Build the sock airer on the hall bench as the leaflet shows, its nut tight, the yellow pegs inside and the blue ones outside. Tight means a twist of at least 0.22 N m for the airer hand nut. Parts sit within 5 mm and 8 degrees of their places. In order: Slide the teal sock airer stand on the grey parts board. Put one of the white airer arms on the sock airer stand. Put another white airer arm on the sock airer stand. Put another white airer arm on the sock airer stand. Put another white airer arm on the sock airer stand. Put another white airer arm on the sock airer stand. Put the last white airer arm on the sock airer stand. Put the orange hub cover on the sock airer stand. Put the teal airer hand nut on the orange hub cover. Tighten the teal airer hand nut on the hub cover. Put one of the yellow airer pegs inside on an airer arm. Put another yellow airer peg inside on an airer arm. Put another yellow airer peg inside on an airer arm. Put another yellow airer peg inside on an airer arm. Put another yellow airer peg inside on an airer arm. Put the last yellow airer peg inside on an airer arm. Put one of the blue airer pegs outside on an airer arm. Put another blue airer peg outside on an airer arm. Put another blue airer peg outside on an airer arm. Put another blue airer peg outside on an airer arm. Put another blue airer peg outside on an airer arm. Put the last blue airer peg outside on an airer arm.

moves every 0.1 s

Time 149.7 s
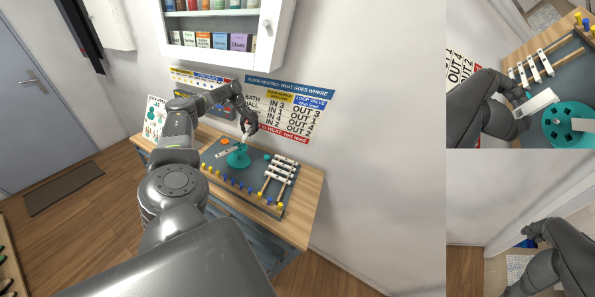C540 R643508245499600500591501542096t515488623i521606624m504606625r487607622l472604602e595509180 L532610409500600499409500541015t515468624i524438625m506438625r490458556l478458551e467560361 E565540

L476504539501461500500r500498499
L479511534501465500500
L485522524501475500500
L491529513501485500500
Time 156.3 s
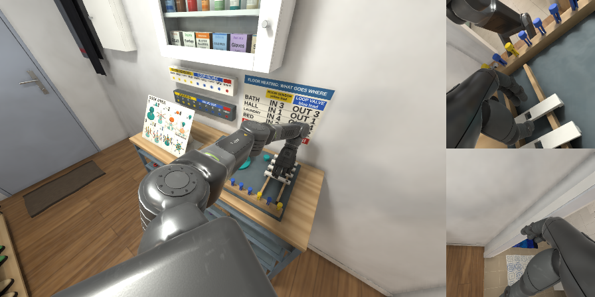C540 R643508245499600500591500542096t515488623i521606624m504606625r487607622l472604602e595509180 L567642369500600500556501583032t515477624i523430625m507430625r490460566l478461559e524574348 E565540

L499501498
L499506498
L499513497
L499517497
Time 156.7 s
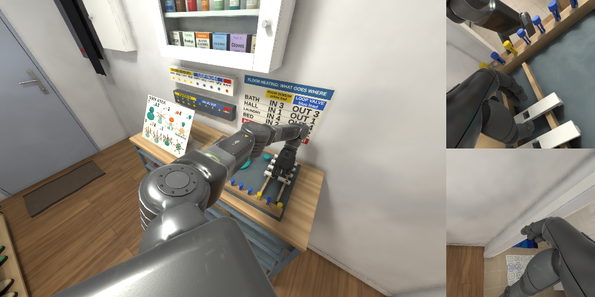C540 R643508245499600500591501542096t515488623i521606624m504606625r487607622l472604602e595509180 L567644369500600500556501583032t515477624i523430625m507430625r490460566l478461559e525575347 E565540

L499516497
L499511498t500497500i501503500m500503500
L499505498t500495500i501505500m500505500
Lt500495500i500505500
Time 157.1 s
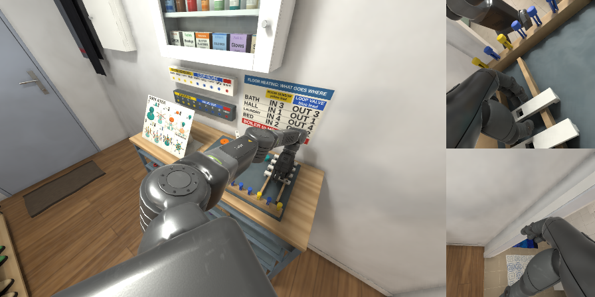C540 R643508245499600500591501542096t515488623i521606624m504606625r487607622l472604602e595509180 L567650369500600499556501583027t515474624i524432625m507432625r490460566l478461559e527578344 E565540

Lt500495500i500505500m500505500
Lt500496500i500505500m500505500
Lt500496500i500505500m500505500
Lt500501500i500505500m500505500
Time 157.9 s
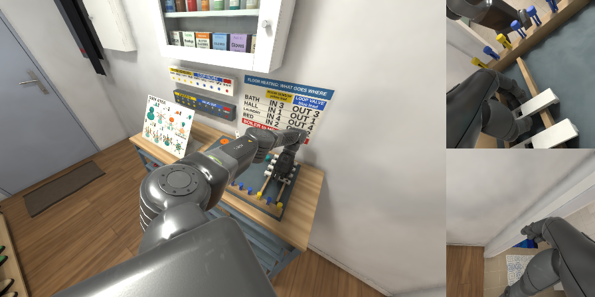C540 R643508245499600500591501542096t515488623i521606624m504606625r487607622l472604602e595509180 L567650369500600500556501583016t515469624i524439625m506438625r490460564l479461558e527578344 E565540

L498493499500498500500i499508497m500508497r500500497
L496485501501494500500l501500498
L489468506501485500500r500500497l500500498
L482452511500475499500e453475533
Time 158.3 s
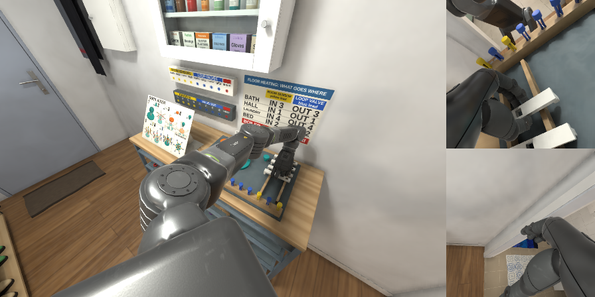C540 R643508245499600500591501542096t515488623i521606624m504606625r487607622l472604602e594509180 L566645370499600500549500587015t515468624i524439625m506438625r490460561l479461555e521576349 E565540

L475438516500466499500r500500497l500500498
L472433517499460500500
L471435518499456500500r500499498l500499498
L471443519499455500500
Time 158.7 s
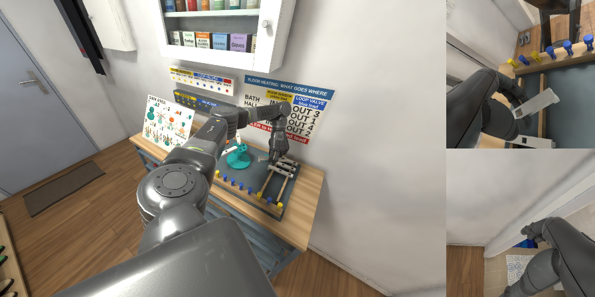C540 R643508245499600500591501542096t515488623i521606624m504606625r487607622l472604602e595509180 L556622377500600500501500600015t515468624i524439625m506438625r490460558l479460553e498565360 E565540

L471461519500456500500
L471478519500456500500r499499499l500499498e440488503
L472491518500457500500e443490499
L471496519500457499500
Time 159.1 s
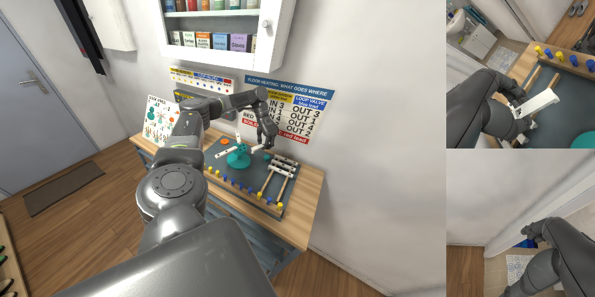C540 R643508245499600500591501542096t515488623i521606624m504606625r487607622l472604602e595510180 L546611385499600500446499584015t515468624i524439625m506438625r490459557l478459551e475560362 E565540

L471498519500456499500r500499499
L471499519500456500500
L472498518500457500500
L472498518500457500500
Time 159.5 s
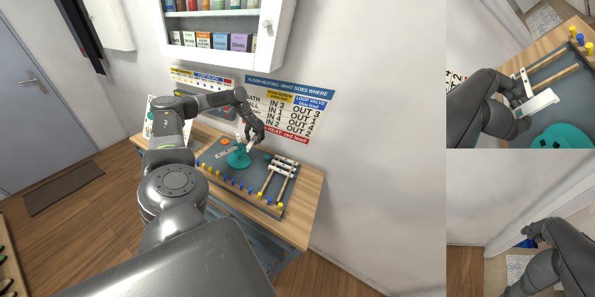C540 R643508245499600500591501542096t515488623i521606624m504606625r487607622l472604602e595510180 L535611392499600500409499541015t515468624i524439625m506438625r490458556l478459551e455557358 E565540

L472498519500457499500
L471499519500456499500
L471498519500456500500
L471498519500456500500
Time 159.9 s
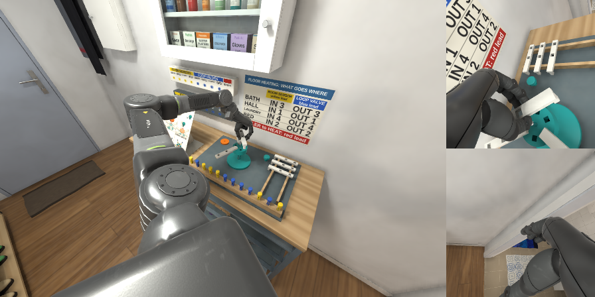C540 R643508245499600500591501542096t515488623i521606624m504606625r487607622l472604602e596510180 L524611400500600500401500484015t515468624i524439625m506438625r490458556l478459551e440553351 E565540

L472498519500457500500e477492485
L473500519500457500500
L474504518500458500500
L475511517500460500500
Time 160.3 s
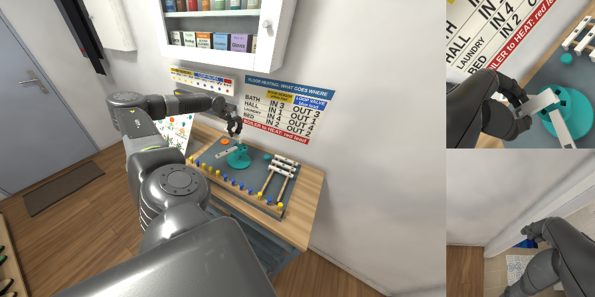C540 R643508245500600500591500542096t515488623i521606624m504606625r487607622l472604602e596510180 L514612408500600499425500434015t515468624i524439625m506438625r490458556l478459551e434550347 E565540

L480521514501467500500
L485527510501476500500
L492522505500487500500
L497511501500494500500
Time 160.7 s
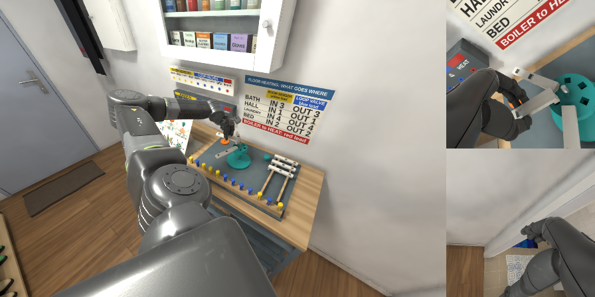C540 R643508245499600500591500542096t515488623i521606624m504606625r487607622l472604602e596510180 L508621413500600500452500412015t515468624i524439625m506438625r490458556l478459551e434549347 E565540

L500502499
hold
hold
hold
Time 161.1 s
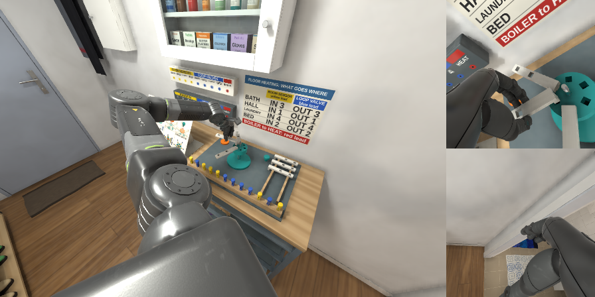C540 R643508245499600500591500542096t515488623i521606624m504606625r487607622l472604602e596510180 L508622413500600500453500412015t515468624i524439625m506438625r490458556l478459551e435549348 E565540

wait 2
L499498499501500500500
L498498499502499499500
L497498499502499499500
L498500499
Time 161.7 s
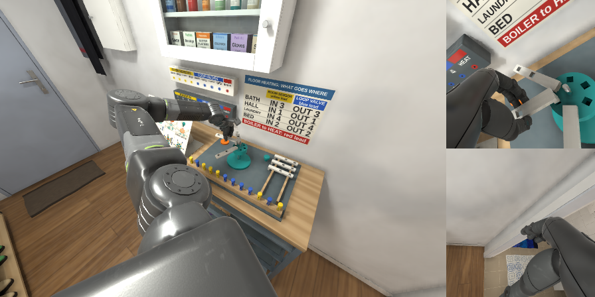C540 R643508245499600500591500542096t515488623i521606624m504606625r487607622l472604602e596510180 L507621413501600502454502411015t515468624i524439625m506438625r490458556l478459551e434549347 E565540

L499502499501500500500
L500504499
L500505499
L500505498
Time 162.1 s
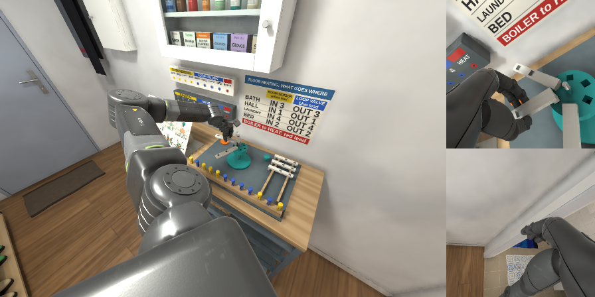C540 R643508245499600500591500542096t515488623i521606624m504606625r487607622l472604602e596510180 L507623413501600502454503411015t515468624i524439625m506438625r490458556l478459551e434549347 E565540

L500504499
L500503499
hold
hold
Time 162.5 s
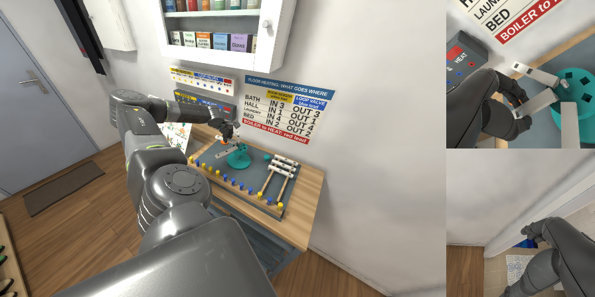C540 R643508245499600500591500542096t515488623i521606624m504606625r487607622l472604602e596510180 L507625413501600502454503411015t515468624i524439625m506438625r490458556l478459551e435549347 E565540

hold
L500501498
L500503498
L501505498500500501500
L501505499
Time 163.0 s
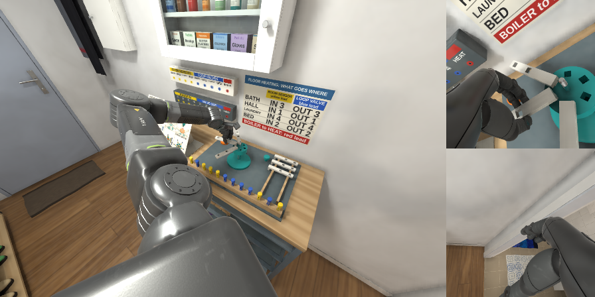C540 R643508245499600500591500542096t515488623i521606624m504606625r487607622l472604602e596510180 L507626413501600502454502411015t515468624i524439625m506438625r490458556l478459551e435549348 E565540

L500505499501500501500
L500504499t502488496i498507498m500506498
Lt501496499i499502499m500502499
Lt500501500i500499500m500499500
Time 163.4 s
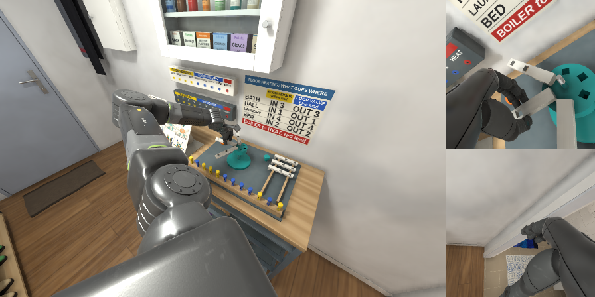C540 R643508245499600500591500542096t515488623i521606624m504606625r487607622l472604602e596510180 L507628413500600503454503411016t515469624i524438625m507438625r490458556l478459551e436549348 E565540

Lt500501500i501498500
Lt500502500i501498500m500498500
Lt500502500i500498500m500498500
Lt500505500i500495500m500494500r500501501l500501501
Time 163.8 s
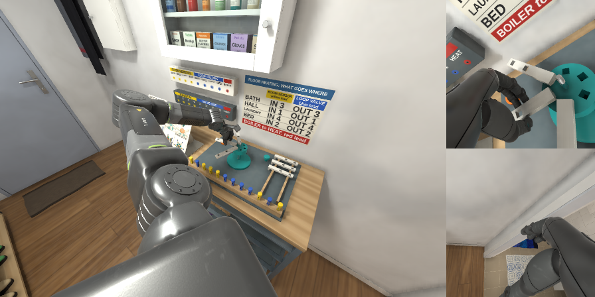C540 R643508245499600500591500542096t515488623i521606624m504606625r487607622l472604602e596510180 L507628413500600503454503411021t515471624i525436625m507436625r490458556l478459551e436549348 E565540

Lt500505500i499494500m500494500r500503503l501502503
Lr500501506l501502505
Lr500501505
L500498499
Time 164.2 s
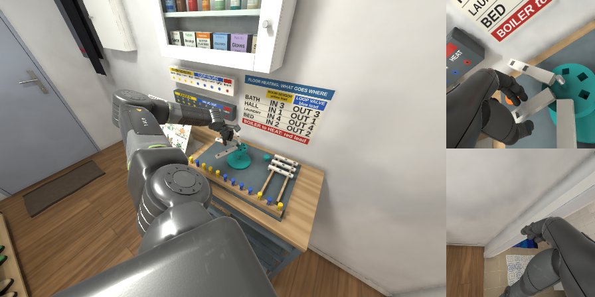C540 R643508245499600500591500542096t515488623i521606624m504606625r487607622l472604602e596510180 L507628413500600503454503411031t515476624i524430625m507430625r490460561l479461555e436549348 E565540

L504492497r500500502l500499503
L511485494r500500502
L527472486499501500500r500500502l500500503
L544464477499502500500r500500502
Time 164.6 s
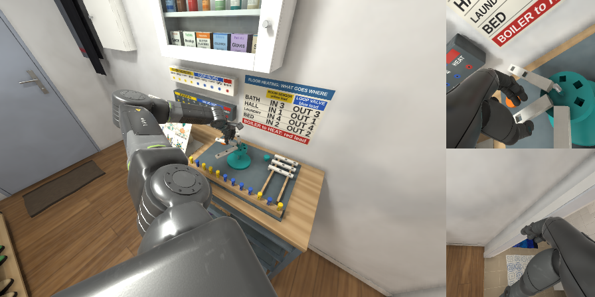C540 R643508245500600500591500542096t515488623i521606624m504606625r487607622l472604602e596510180 L511623411500600503454502411031t515476624i524430625m507430625r490460564l478460558e436550348 E565540

L559469470499503500500r500500502
L566482466499504500500
L570495465499504500500
L571504465499504500500
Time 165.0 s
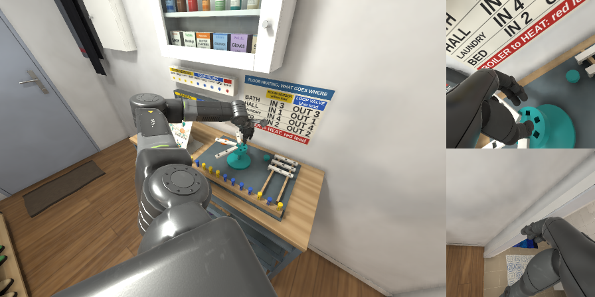C540 R643508245500600500591500542096t515488623i521606624m504606625r487607622l472604602e596510180 L535615399500600501450501414031t515476624i524430625m507430625r490460566l478461559e447555355 E565540

L570520465499503500500
L569536466500503500500e562526516
L566551466500503500500
L561555469500503500500
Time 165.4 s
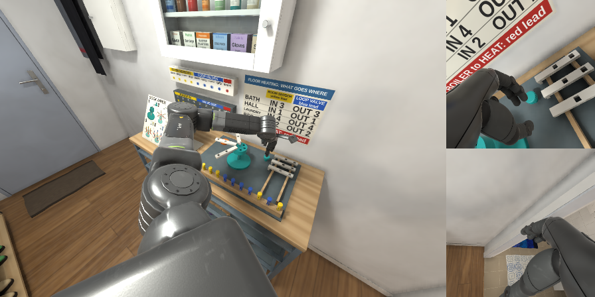C540 R643508245499600500591500542096t515488623i521606624m504606625r487607622l472604602e595510180 L561628386500600500446500416031t515476624i524430625m507430625r490460566l478461559e470565361 E565540

L544546476
L527531485500502500500
L510514493
L502504497
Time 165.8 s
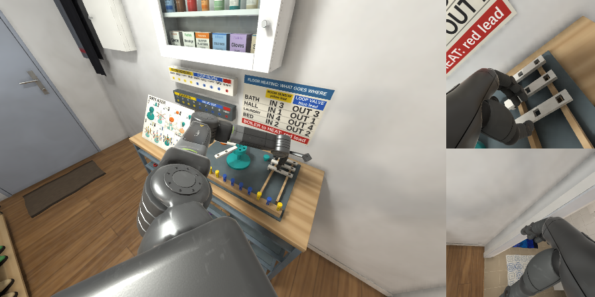C540 R643508245499600500591501542096t515488623i521606624m504606625r487607622l472604602e595509180 L574642379499600500444499417031t515476624i524430625m507430625r490460566l478461559e483573361 E565540

L499499499500500499500
hold
L500499499
hold
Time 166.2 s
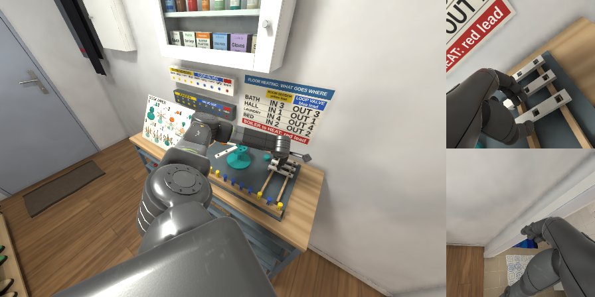C540 R643508245499600500591500542096t515488623i521606624m504606625r487607622l472604602e595509180 L574642379500600500444500417031t515476624i524430625m507430625r490460566l478461559e483573361 E565540

hold
L499502499
L499506499
L499513499
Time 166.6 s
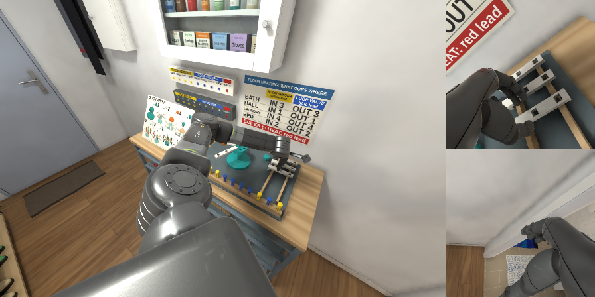C540 R643508245499600500591501542096t515488623i521606624m504606625r487607622l472604602e595509180 L574643379500600500444500417031t515476624i524430625m507430625r490460566l478461559e483573360 E565540

L499517498
L499516498
L500511498t500498500i500502500m500503500
L500505499t500495500i500504500m500505500
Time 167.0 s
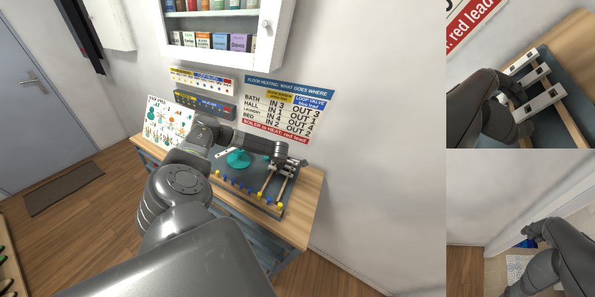C540 R643508245499600500591501542096t515488623i521606624m504606625r487607622l472604602e595509180 L574649380500600500444500417030t515476624i524430625m507431625r490460566l478461559e484576360 E565540

Lm500504500
Lt500496500i500504500m500504500
L500499499t500496500i500504500m500505500
Lt500496500i500504500
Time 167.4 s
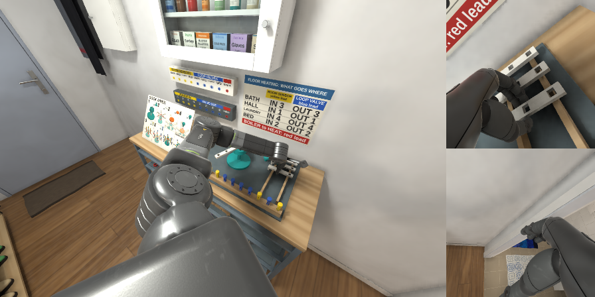C540 R643508246499600500591501542096t515488623i521606624m504606625r487607622l472604602e595509180 L574650379500600500444500417020t515471624i524435625m507437625r490460566l478461559e485576360 E565540

Lt500496500i500504500m500505500
Lt500501500i500504500m500499500
L499497498t500497499i500501500m499502499
L498493499500501500500t501490497i499503499m499505498r500500499l500500499
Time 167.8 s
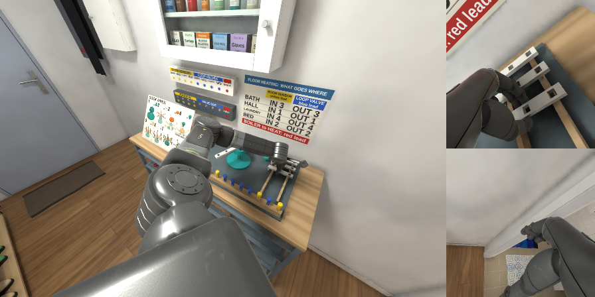C540 R643508245499600500591501542096t515488623i521606624m504606625r487607622l472604602e595509180 L574650379500600500444500417018t515471625i524438625m507438625r490460566l478461559e484576360 E565540

L493486500500503500500t502482495i499505498m499508497r500500497l501500497
L480468501500511500500t502482494i499507497m500508496
L464452503500519500500m500509497r500500497
L449444504500527500500i499508498r500500497l501499498
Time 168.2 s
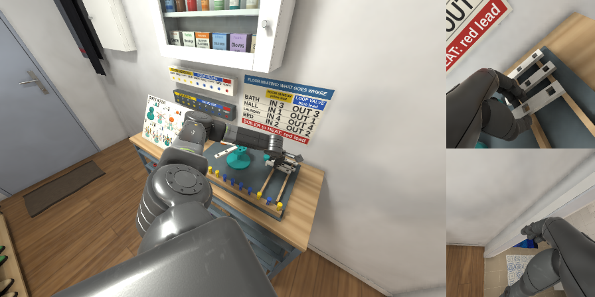C540 R643508245499600500591501542096t515488623i521606624m504606625r487607622l472604602e595509180 L567640380500600500434500425015t515468624i524438625m506438625r490460563l479461556e474570361 E565540

L440445504500531500500t501484495l501500498
L439453505500533500500m499509496r500500497l500500498
L442465505500532500500r500500497l500500498
L445475505499531500500
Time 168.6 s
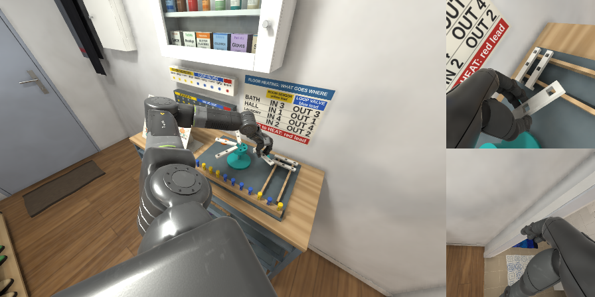C540 R643508245500600500591500542096t515488623i521606624m504606625r487607622l472604602e596510180 L546623382499600500409500458015t515468624i524438625m506439626r490460559l479460554e450556356 E565540

L448485505499529500500r500499498l500499498e462484481
L450493505499528499500e470491483
L462501503500522499500
L477506501500513499500i499508497r500499499l500499499
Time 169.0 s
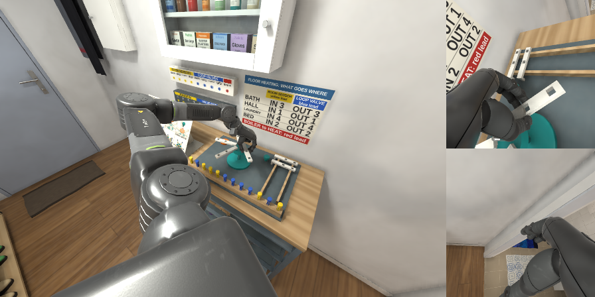C540 R643508245499600500591501542096t515488623i521606624m504606625r487607622l472604602e596510180 L527620385500600500400500492015t515468624i524438625m506439625r490459558l479459552e437552349 E565540

L491506499
hold
L499500499500501501500t500484495r499499499
hold
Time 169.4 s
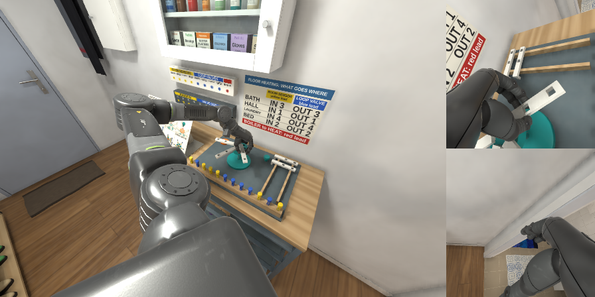C540 R643508245499600500591500542096t515488623i521606624m504606625r487607622l472604602e596510180 L525621385500600500400500496015t515468624i524438625m506439625r490458557l478459551e436552349 E565540

L500499499
hold
L499499498500501498500
L499499498501503497500
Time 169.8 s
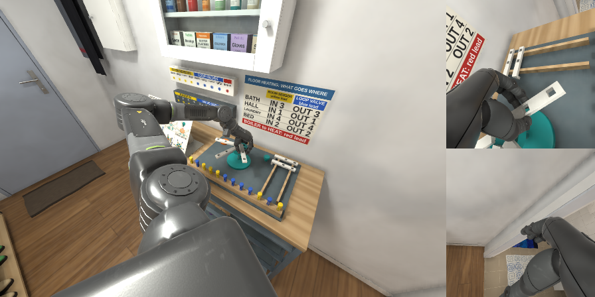C540 R643508245499600500591501542096t515488623i521606624m504606625r487607622l472604602e596510180 L525622385500600500400500497015t515468624i524438625m506439625r490458556l478459551e436552349 E565540

L499501498
L500502498
L500504498
L500505498
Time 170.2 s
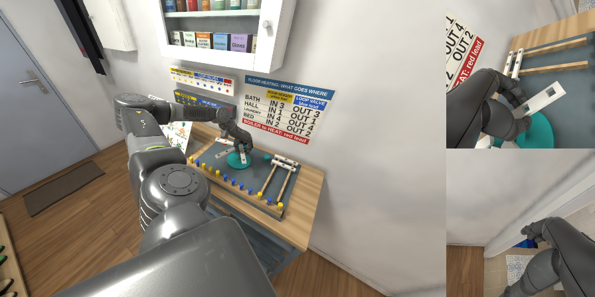C540 R643508245499600500591500542096t515488623i521606624m504606625r487607622l472604602e596510180 L525623384503600501400503500015t515468624i524438625m506439625r490458556l478459551e436552349 E565540

L500505499
L500504499500500499500
L500502499
hold
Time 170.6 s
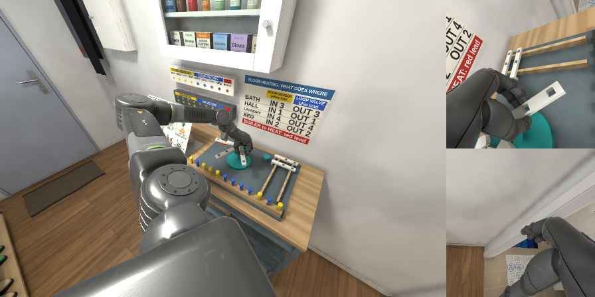C540 R643508245499600500591500542096t515488623i521606624m504606625r487607622l472604602e596510180 L525625384503600501400503500015t515469624i524438625m506439625r490458556l478459551e436552349 E565540

hold
hold
L500500499
L500502499500499500500
L500505499
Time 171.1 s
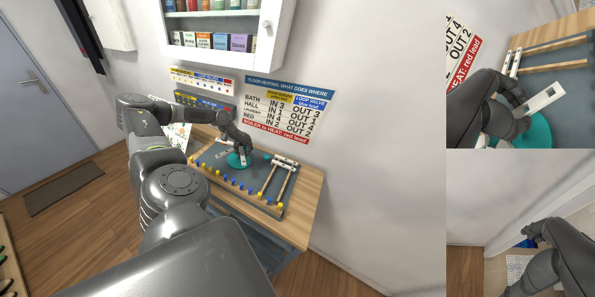C540 R643508245499600500591500542096t515488623i521606624m504606625r487607622l472604602e596510180 L525626384503600501400503499015t515468624i524438625m506439625r490458556l478459551e437552349 E565540

L501506499500499500500
L501505499
L500503499t501488497i499506498m500507497r500499499
L500501498t500496499i500502499m500502499r500499500
